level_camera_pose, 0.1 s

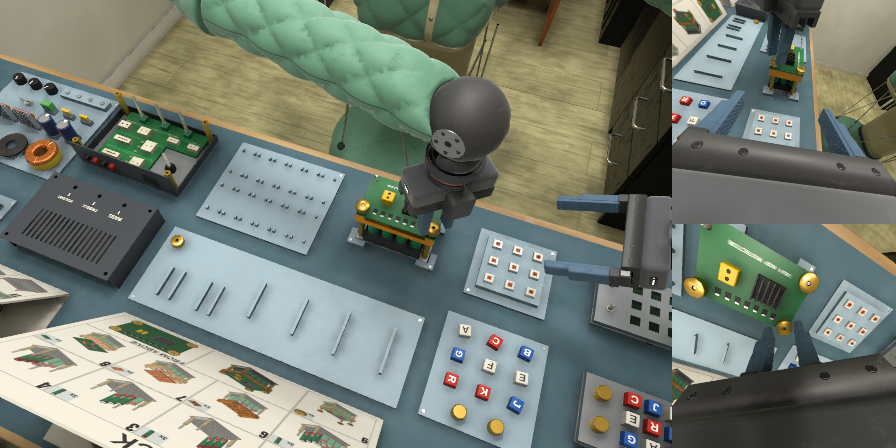R 134 589 356, 0 100 0, 96 0 29, 26. L 293 562 319, -85 41 34, 37 0 93, 96. Base. Camera 698, -1 86 52, 100 1 0
R533647339500600500596500529026 L573640330415541534537500593096 B500500500

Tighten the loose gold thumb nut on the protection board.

R533648339500600500578500562026
